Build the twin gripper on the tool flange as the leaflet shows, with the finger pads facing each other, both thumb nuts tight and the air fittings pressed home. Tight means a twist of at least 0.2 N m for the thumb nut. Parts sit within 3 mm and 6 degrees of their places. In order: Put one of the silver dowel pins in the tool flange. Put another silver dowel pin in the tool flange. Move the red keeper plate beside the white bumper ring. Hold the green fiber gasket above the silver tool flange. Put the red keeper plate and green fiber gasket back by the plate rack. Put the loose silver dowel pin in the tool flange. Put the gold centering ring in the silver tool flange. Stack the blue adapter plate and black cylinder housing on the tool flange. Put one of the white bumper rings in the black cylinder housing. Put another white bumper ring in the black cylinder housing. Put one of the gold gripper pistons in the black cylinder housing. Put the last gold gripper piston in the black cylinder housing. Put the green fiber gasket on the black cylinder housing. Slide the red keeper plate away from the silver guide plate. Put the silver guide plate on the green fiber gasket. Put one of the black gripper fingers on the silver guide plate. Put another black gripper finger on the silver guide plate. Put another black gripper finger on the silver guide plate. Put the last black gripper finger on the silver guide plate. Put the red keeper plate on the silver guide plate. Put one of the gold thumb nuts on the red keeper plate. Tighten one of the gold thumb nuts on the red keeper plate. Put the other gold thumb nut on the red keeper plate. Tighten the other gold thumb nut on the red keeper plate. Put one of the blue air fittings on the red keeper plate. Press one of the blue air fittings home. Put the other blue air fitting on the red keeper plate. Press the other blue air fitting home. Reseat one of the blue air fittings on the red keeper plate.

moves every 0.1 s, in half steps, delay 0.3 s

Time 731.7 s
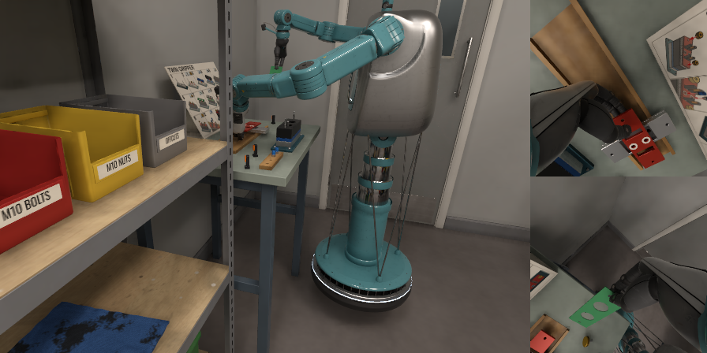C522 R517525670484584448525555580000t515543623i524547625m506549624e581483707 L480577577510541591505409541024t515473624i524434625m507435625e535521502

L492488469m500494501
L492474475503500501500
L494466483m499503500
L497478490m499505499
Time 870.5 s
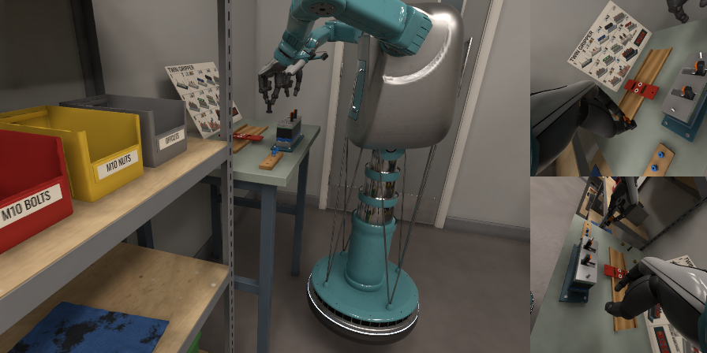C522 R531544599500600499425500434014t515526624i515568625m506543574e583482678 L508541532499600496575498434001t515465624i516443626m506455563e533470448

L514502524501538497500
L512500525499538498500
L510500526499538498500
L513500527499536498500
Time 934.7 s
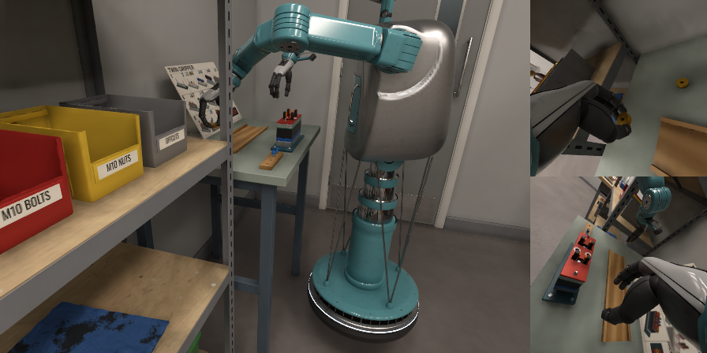C522 R520546599500600499434499425052t515513625i524580625m507580625e576493678 L463559523500600500582500557019t515471624i524436625m506438625e519489477

L557480521502506499500t501488497m500505498
L558484523502508499500t501487496i498509497m500506497
L558482523500508500500t501486496m500506498
L560486522499508498500t501488497i498508498m500505499
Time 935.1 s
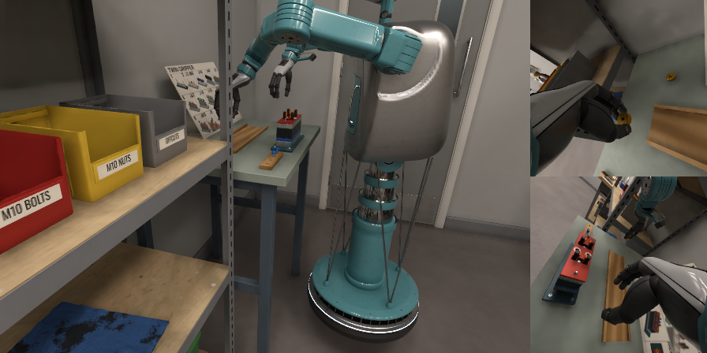C522 R520546599500600499434499425052t515513625i524580625m507580625e576494678 L475554528500600500584501555019t515471624i525436626m506438625e520484476

L560488522499508498500t501490497i498507498m501503499
L559490521499508498500t502490498e503482510
Re499500498 L561492520501506497500
L562494519502506499500i499507498
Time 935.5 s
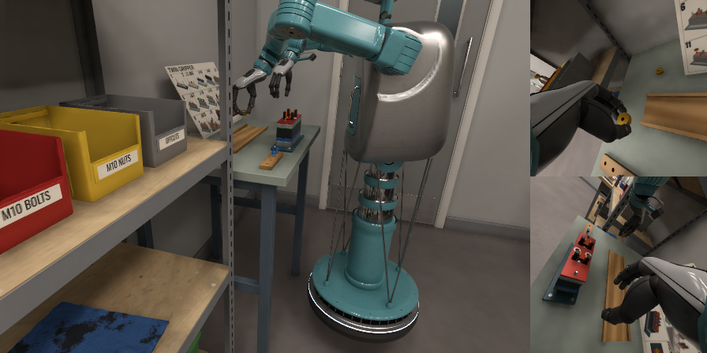C522 R520545599500600499434499425052t515513625i524580625m507580625e576494678 L488550533500600500587500550019t515471624i524436625m506438625e521481476

L561498520500508500500
L559496521500508500500t501488497m499504499e501488521
Re499498498 L562498519499508498500t501489497
L561502520499508498500e498494528
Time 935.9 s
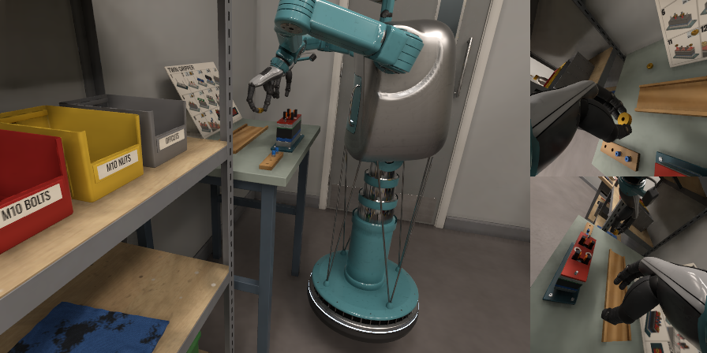C522 R520546599500600499434499425052t515513625i524580625m507580625e576494678 L501549538500600501589500545020t515472624i524436625m507438625e521479479

L559504521502508499500t501488497m500504498
L557516517501508497500i499508498
L542516518
L527518514500504500500
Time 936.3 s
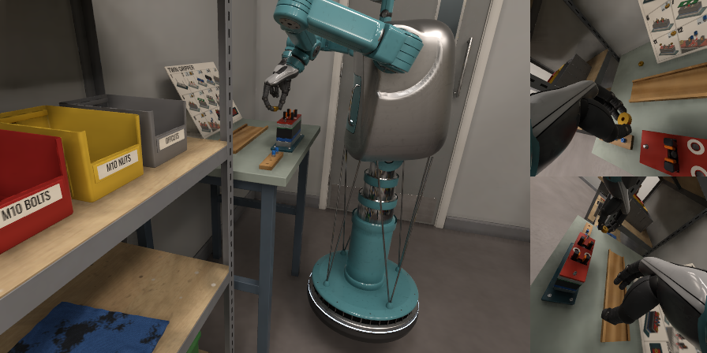C522 R520545599500600499434499425052t515513625i524580625m507580625e576493678 L514549542500600501592500539019t515472624i524436625m506438626e521476484

L512510507
hold
L500500500
hold
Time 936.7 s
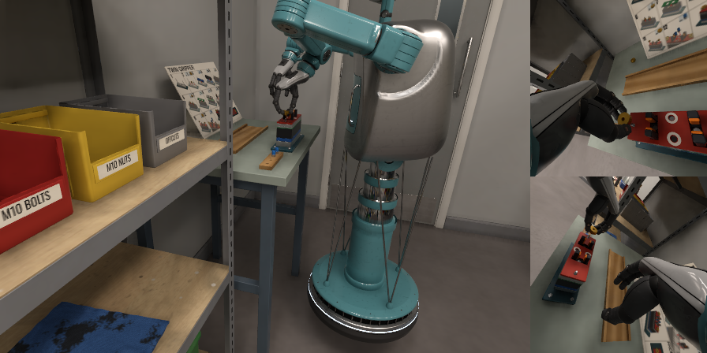C522 R520546599500600499434499425052t515513625i524580625m507580625e576494678 L522552545500600501593500536019t515472624i524437626m506438625e520479491

hold
L501504497
L501506497
L501508497
L500508500
L500506500
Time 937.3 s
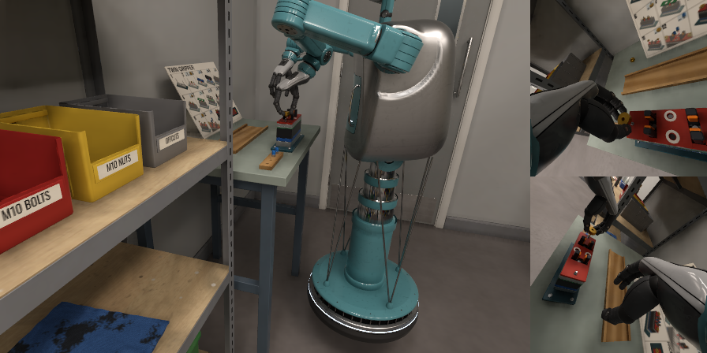C522 R520546599500600499434499425052t515513625i524580625m507580625e576494678 L523553545500600501593499536019t515472624i524437626m506438625e520479491

hold
L500502500
hold
hold
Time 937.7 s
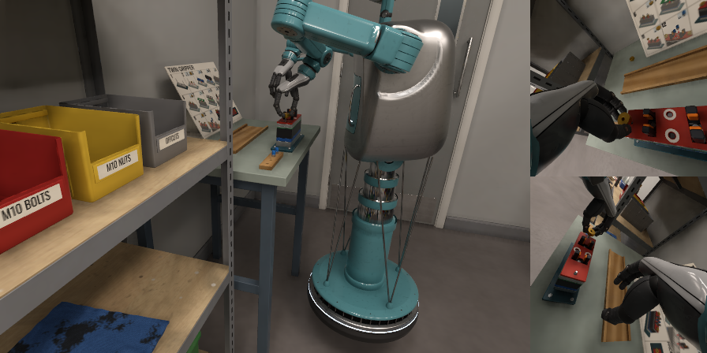C522 R520546599500600499434499425052t515513625i524580625m507580625e576494678 L523554545500600501593499536019t515472624i524437626m506438625e520480491

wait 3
L500502500
hold
L499504498
hold
L500502500
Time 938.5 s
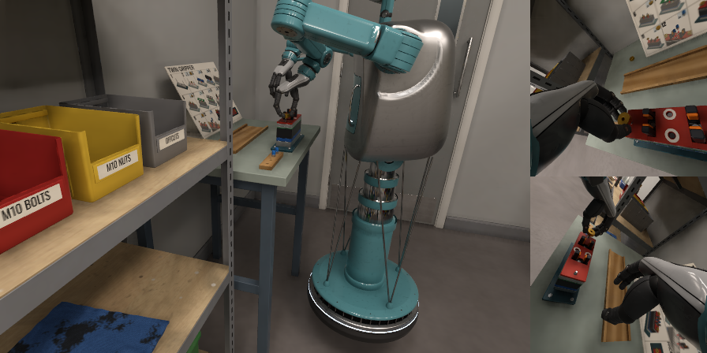C522 R520546599500600499434499425052t515513625i524580625m507580625e576494678 L523555545500600501593499536019t515472624i524437626m506438625e519481492

L500502500
L500504500
hold
hold
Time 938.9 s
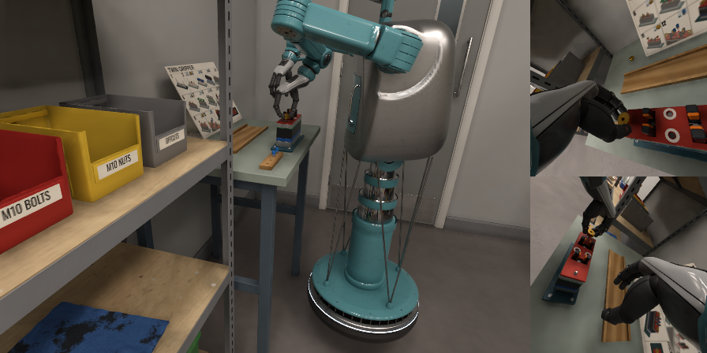C522 R520546599500600499434499425052t515513625i524580625m507580625e576494678 L523555545500600501593499536019t515472624i524437626m506438625e519481492

hold
hold
L501500502
hold
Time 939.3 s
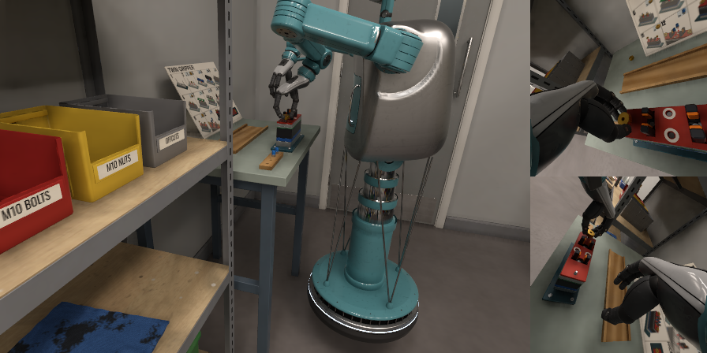C522 R520546599500600499434499425052t515513625i524580625m507580625e576494678 L523556545500600501593499536019t515472624i524437626m506438625e519481492

hold
Lt502488496i498509497m500503499
hold
hold
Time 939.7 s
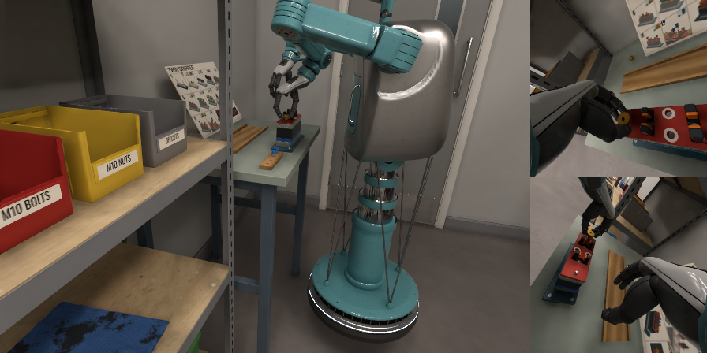C522 R520546599500600499434499425052t515513625i524580625m507580625e576494678 L523556545500600501593499536019t515472624i524437626m506438625e519481492

L500500500500516500500
L500500500500532500500
L499500498500536500500e504488471
L499500498500536500500t502487497
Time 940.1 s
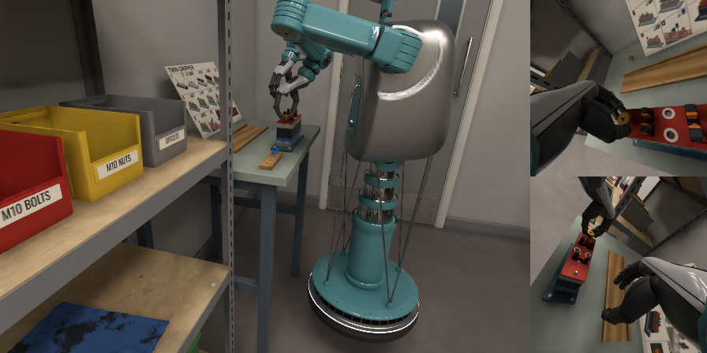C522 R520546599500600499434499425052t515513625i524580625m507580625e576494678 L523556545500600501594499534019t515472624i524437625m506438625e519481492

L500500500499536498500m500504499
L500500500501534497500
L500500500502522499500t502486497i498510497
Lt502486496
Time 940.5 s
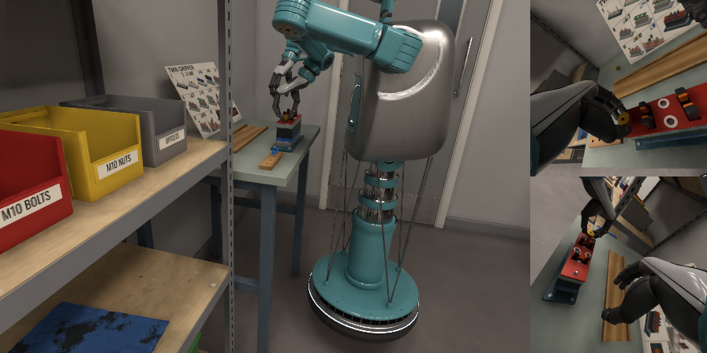C522 R520546599500600499434499425052t515513625i524580625m507580625e576494678 L523556545501600501600499508019t515471624i524436625m506438625e520480486

hold
Lm500505498
L500500500500502500500
L500500500500514500500
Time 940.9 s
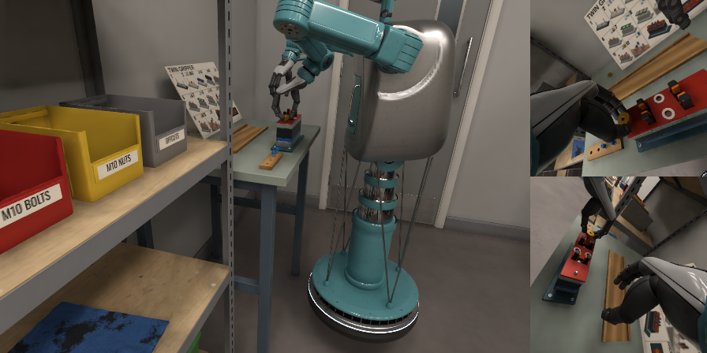C522 R520546599500600499434499425052t515513625i524580625m507580625e576494678 L523556545501600501600499494019t515471624i524436626m506438626e520480481

L500500500500528500500
L500500500500534500500e509492467
L500500500499534498500
L500500500499534498500
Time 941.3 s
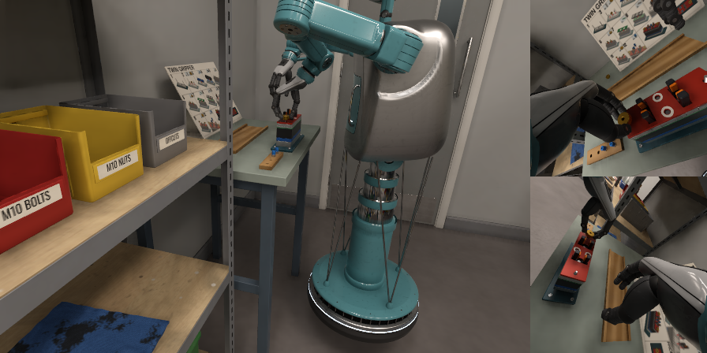C522 R520546599500600499434499425052t515513625i524580625m507580625e576494678 L522556545501600501599499484019t515471624i524436626m506438626e521480478

L500498500502534499500
L500498500502534499500
L500500500500534500500
L500500500500534500500e512496470
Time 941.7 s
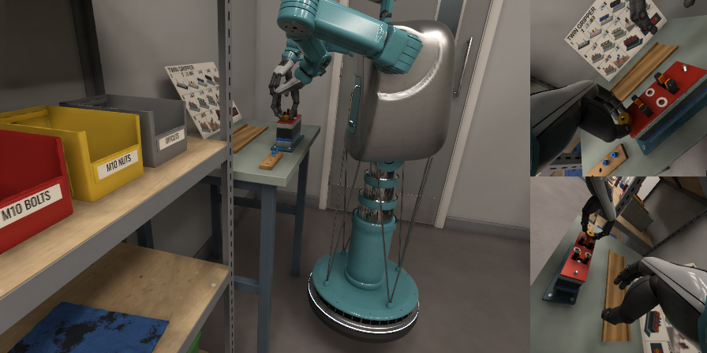C522 R520546599500600499434499425052t515513625i524580625m507580625e576494678 L522556545502600500592498462019t515471624i524436626m506438625e522479472

L500500500501534497500
L500500500501534497500
L500500500500532500500
L500500500500518500500
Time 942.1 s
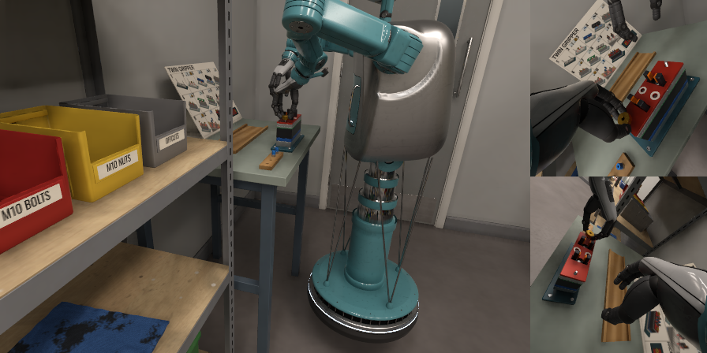C522 R520545599500600499434499425052t515513625i524580625m507580625e576494678 L522556545502600499579498439019t515471624i524436626m506438625e525479465

hold
hold
L502500499500500500500t501489497i499508497m500503498
Lt500496499i500503499m500501499
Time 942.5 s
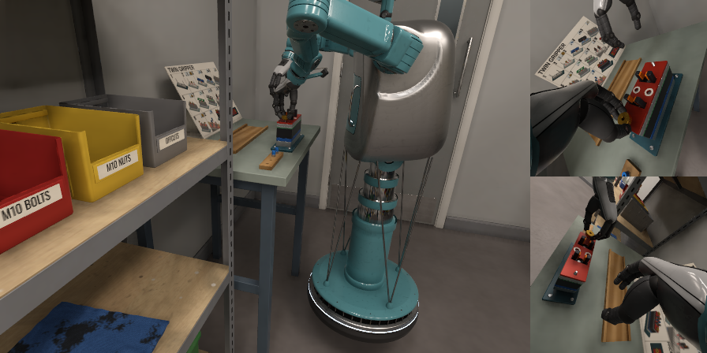C522 R520546599500600499434499425052t515513625i524580625m507580625e576494678 L522556545503600499567498426019t515471624i524436626m506438625e527478461

Lt500501500i500499500m500499500
L500500500t500502500m500499500
Lt500502500i499498500m500498500
Lt500502500i500498500m500498500
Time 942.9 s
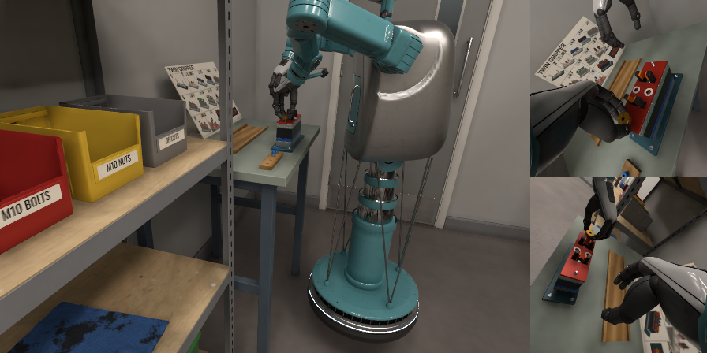C522 R520546599500600499434499425052t515513625i524580625m507580625e576494678 L522556545503600499567498426020t515471624i524435625m506438625e527479460

Lt500503500i500496500m500497500
Lt500501500m500497500
Li500498500m500498500
Lm500497500
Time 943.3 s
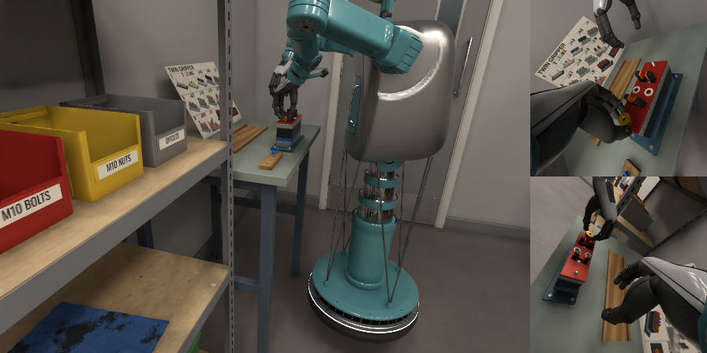C522 R520546599500600499434499425052t515513625i524580625m507580625e576494678 L522556545503600499567497426026t515474624i524432626m506435625e527479460

L500500500500498500500t500501500i500501500
L500500500500486500500
L500500500500472500500e492500520
L500500500500464500500
L500500500501462502500
L502500499501464502500
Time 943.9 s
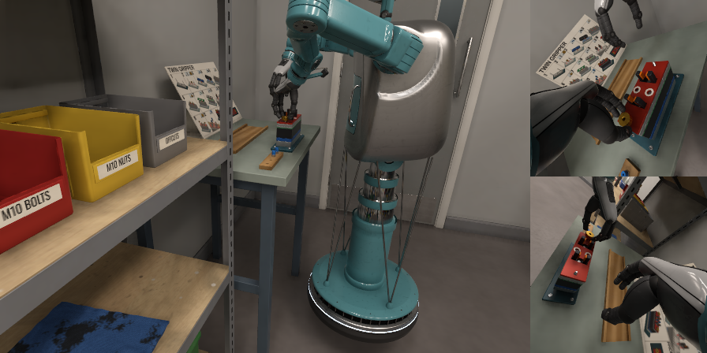C522 R520546599500600499434499425052t515513625i524580625m507580625e576494678 L522556545503600499570498429029t515475624i524431626m506431625e526479461

L502500499498464501500
L500500500498464501500e489494543
L500500500498464501500
L502500499500464500500
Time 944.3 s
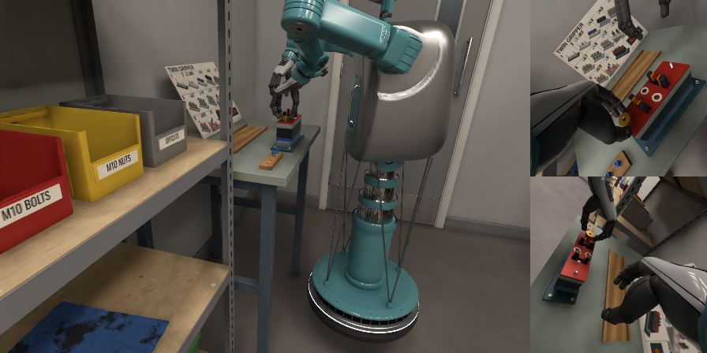C522 R520546599500600499434499425052t515513625i524580625m507580625e576494678 L522556545502600501587498451030t515475624i524431626m506431625e524480467

L502500499500464500500
L500502500498462501500
L500500500498464501500
L500500500501464502500
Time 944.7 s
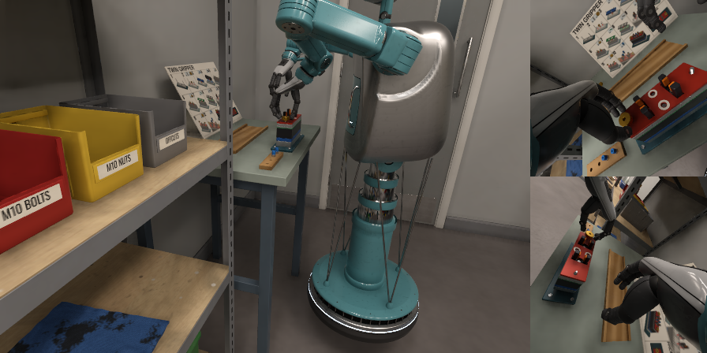C522 R520545599500600499434499425052t515513625i524580625m507580625e576494678 L523556545502600501597498476030t515475624i524431626m506431625e522479475

L500500500501464502500
L501500502498464501500e497500539
L503500501498464501500
L500500500500464500500
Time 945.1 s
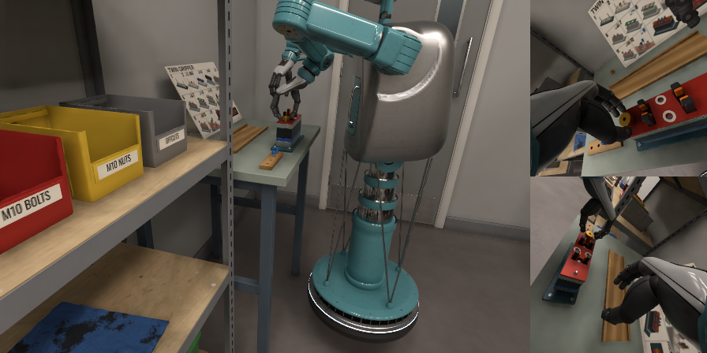C522 R520546599500600499434499425052t515513625i524580625m507580625e576494678 L523556545501600501600499504030t515475624i524431626m506431625e520481483

L500502500500466500500
L500500500500480500500
L500500500498494501500
hold
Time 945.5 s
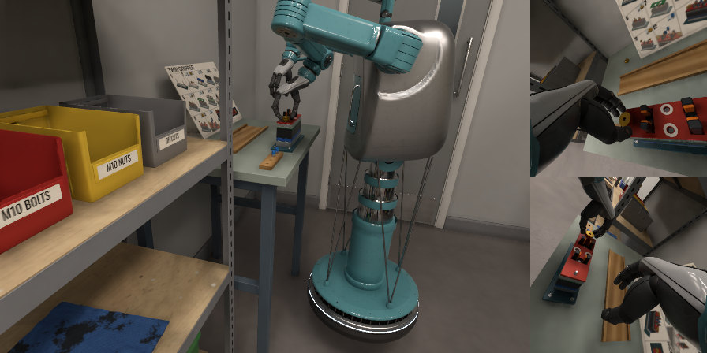C522 R520546599500600499434499425052t515513625i524580625m507580625e576494678 L523556545500600501595499531030t515475624i524431626m506431625e519482491

L500500500500500500500
hold
L501502502
L501504502t500498501i500504500m500503500
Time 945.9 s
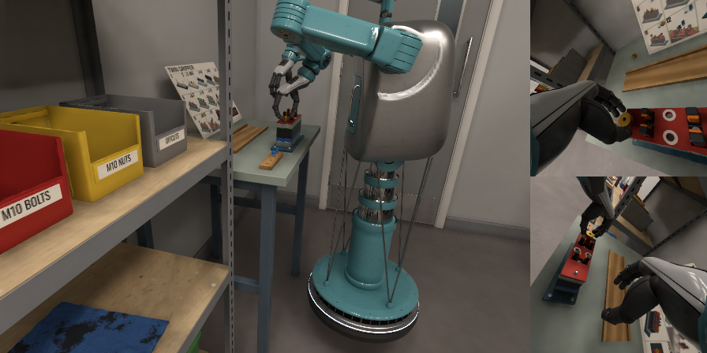C522 R520546599500600499434499425052t515513625i524580625m507580625e576494678 L523556545500600501592500540030t515475624i524431626m506431625e519482493

Lt500493501i500506500m500505500
Lt500491500i500506500m500505500
Lt500494500m500505500
L500500500500502500500t500500499i500501499m500505500
L500500500500516500500t501493498i499506498m500502499
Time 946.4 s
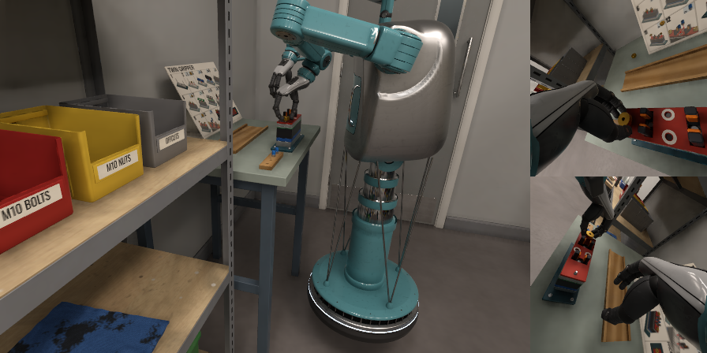C522 R520546599500600499434499425052t515513625i524580625m507580625e576494678 L523557545500600501592499540023t515473625i524435626m506434625e519483493

L500500500500530500500t501486496i499509498m500504498
L500500500501536502500i499508498
L500500500501536502500e504488471
L500500500500536500500
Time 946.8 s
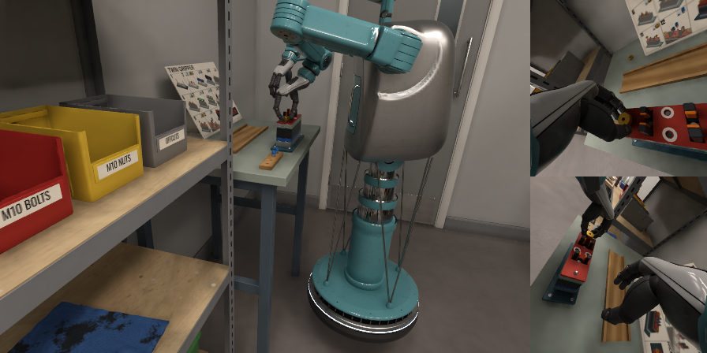C522 R520546599500600499434499425052t515513625i524580625m507580625e576494678 L523557545500600501595499533021t515472625i524436626m506437625e519483492

L498500501500536500500
L497500499500536500500
L497500499500538500500
L498500501500538500500t502486496m500504498
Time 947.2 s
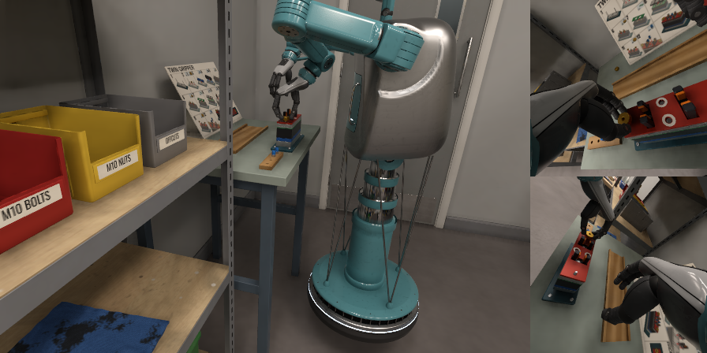C522 R520545599500600499434499425052t515513625i524580625m507580625e576493678 L523557545500600501600500506019t515470625i525436626m506437625e520480486

L498500501500536500500t502485496i498508498m500505498
L498500501500536500500t502486496m500504498
L498500501500536500500e512494461
L497500499502536499500t502485496
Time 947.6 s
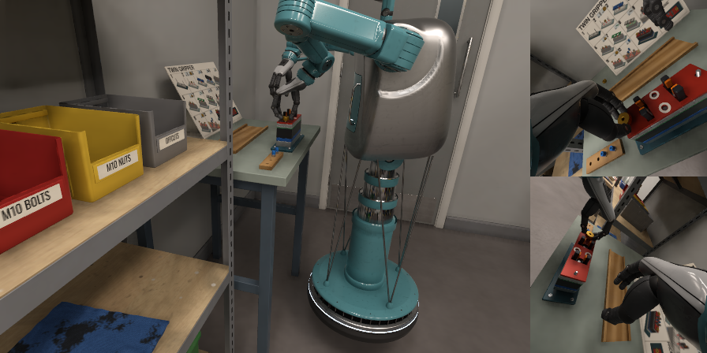C522 R520546599500600499434499425052t515513625i524580625m507580625e576493678 L523557545500600501597500478019t515471625i525436626m506437625e521480478

L498500501502536499500t501486497
L498500501500536500500t501485496e513496467
Re499492498 L498502501500536500500t501483495i499509497m500505498
L498502501500536500500t501485495m500504498
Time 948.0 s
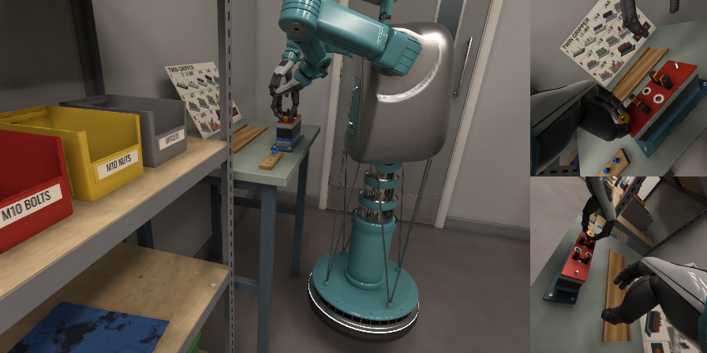C522 R520546599500600499434499425052t515513625i524580625m507580625e576495678 L522557545500600501588500452019t515471625i524436626m506438625e523480469

L497500499501534502500t502483495m500505498
L498500501501520502500
L498500501500506500500t502482495
hold
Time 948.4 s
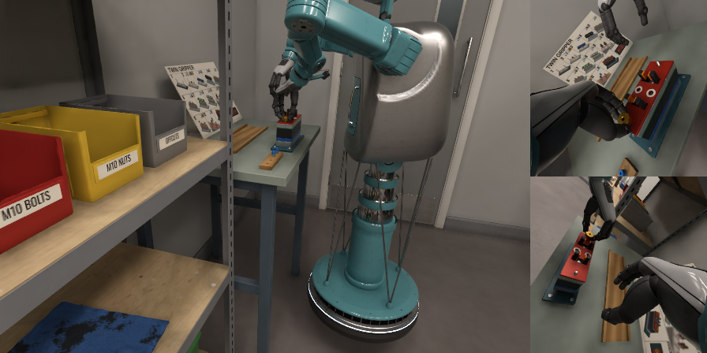C522 R520545599500600499434499425052t515513625i524580625m507580625e576494678 L522557545500600501571501430019t515471625i525437626m506438624e526479463

hold
Lt501487496i498507498m500504499
Lt500496499i499502500m500501500
Lt500501500i500499500m500499500
Lt500501500
Lt500501500i500498500m500498500
Lt500502500i500497500m500497500
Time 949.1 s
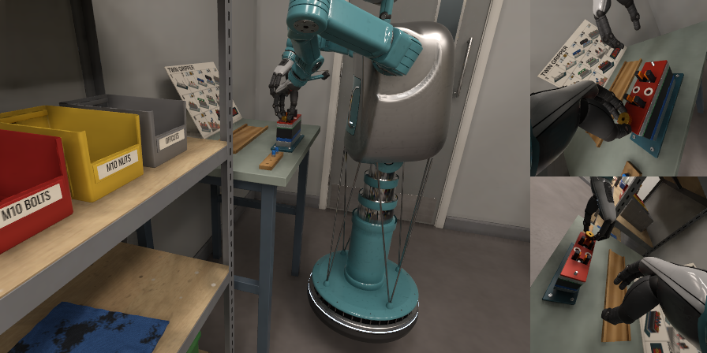C522 R520545599500600499434499425052t515513625i524580625m507580625e576494678 L522557545500600501567501426022t515472625i525435626m506437625e527479460

Lt500503500i500496500m500496500
Lt500504500
Lt500502500
hold
L502500499500496500500t500499500i499500500m500499501
L502500499500478500500
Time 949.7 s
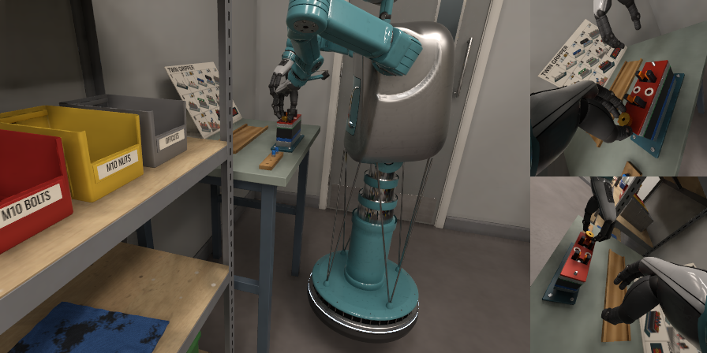C522 R520546599500600499434499425052t515513625i524580625m507580625e576494678 L522557545500600501567501426029t515476625i525431626m507433625e527479461

L502500499499456498500
L501500502499446498500
L500500500500446500500e482500555
L502502499500446500500
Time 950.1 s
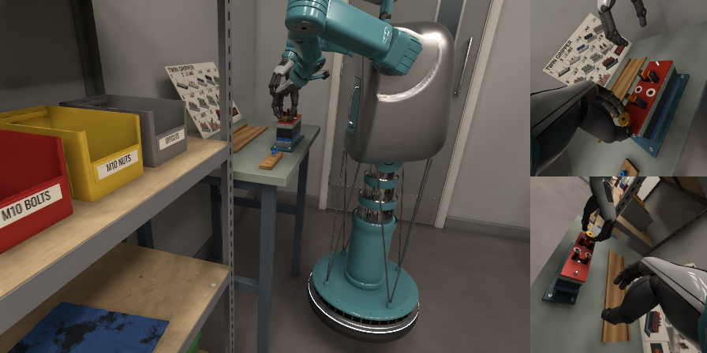C522 R520545599500600499434499425052t515513625i524580625m507580625e576494678 L522557545500600501575501434030t515476625i524431626m507432626e526479462

L503500501500446500500
L501500502500444500500
L500500500500444500500e490500562
L502502499500446500500
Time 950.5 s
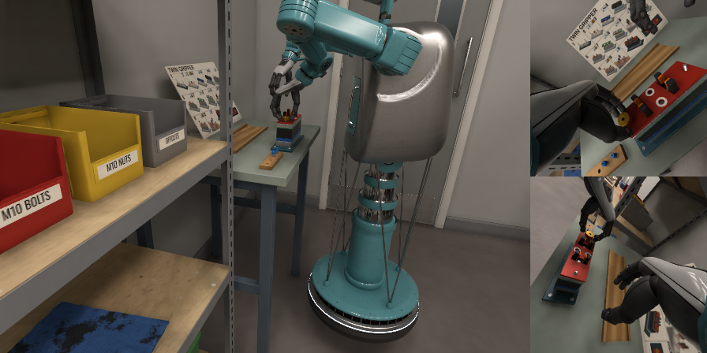C522 R520545599500600499434499425052t515513625i524580625m507580625e576494678 L523557545500600501595500470030t515476625i524431626m507431626e522480472

R500500500 L502500499498446501500
L500502500499446498500
L499500503500450500500
L501500502500468500500e500502529
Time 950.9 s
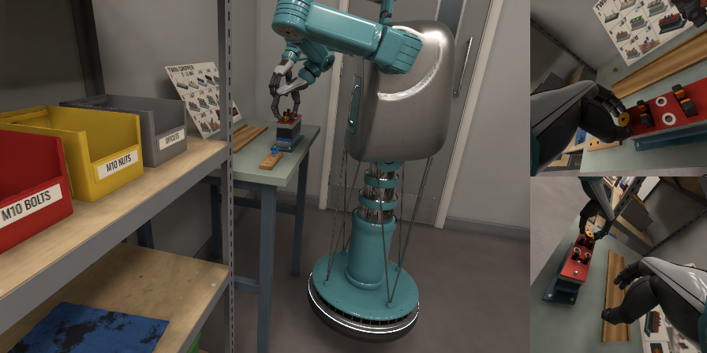C522 R520546599500600499434499425052t515513625i524580625m507580625e576493678 L523557545500600501599500517030t515476625i524431626m507431626e519482488

hold
hold
Lt500496500i500504500m500504500
Lt500493500i500506500m500506500
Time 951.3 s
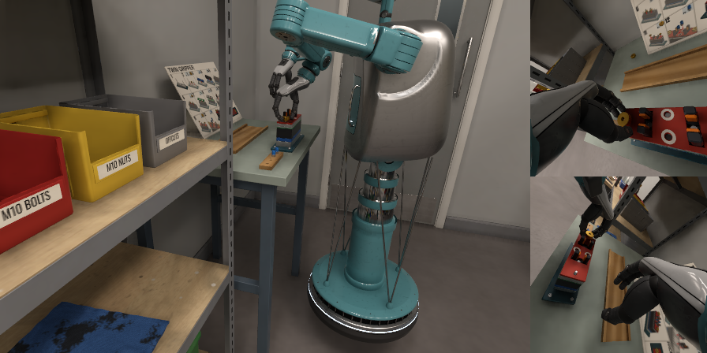C522 R520545599500600499434499425052t515513625i524580625m507580625e576493678 L523557545500600501591499540030t515476625i524431626m507431626e519483493

Li500506500
Lt500494500m500506500
Lt501494498i499504498m500503498
Lt501488496i499507497m499505497
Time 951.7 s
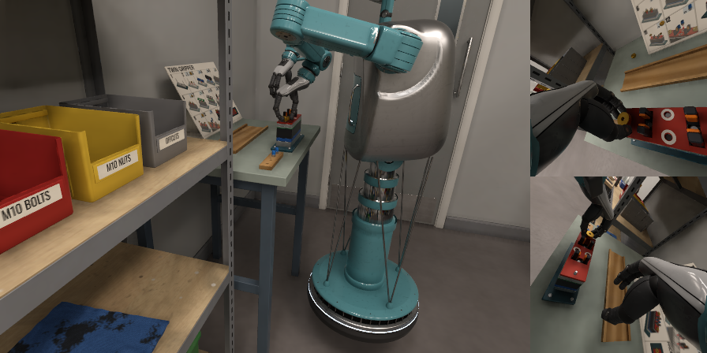C522 R520546599500600499434499425052t515513625i524580625m507580625e576493678 L523557545500600501592499540022t515472625i524434626m507435626e519483493

L500500500500504500500t502483494i499509497m499507496
L500500500500522500500
L499500498500544500500
L499498498500554500500i498509498
L497498499501554502500t500485496
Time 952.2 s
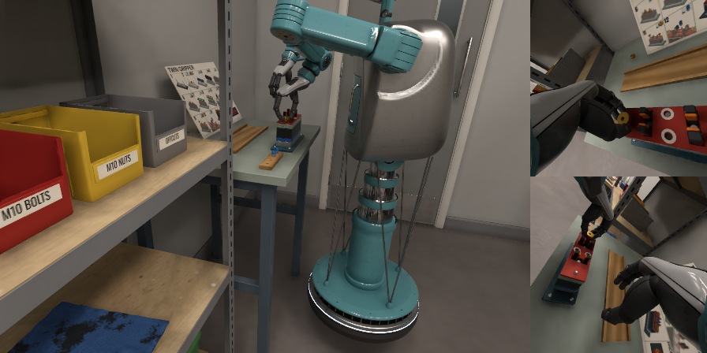C522 R520546599500600499434499425052t515513625i524580625m507580625e576493678 L523557545500600501593499537019t515470624i524435625m506437625e519483493

L498500501501554502500
L498498501500556500500
L499498498500556500500e513490440
Re498506501 L499498498501554502500
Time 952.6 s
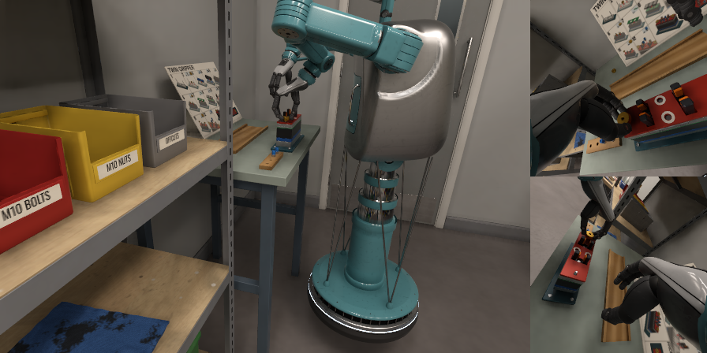C522 R520545599500600499434499425052t515513625i524580625m507580625e576493678 L523557545500600501600500499019t516470624i524436626m506438625e519482484

L498498501500554500500e518496440
L498498501500556500500
L498498501500556500500e520494448
Re499494498 L497498499501550502500t499488497i499507498m500504499
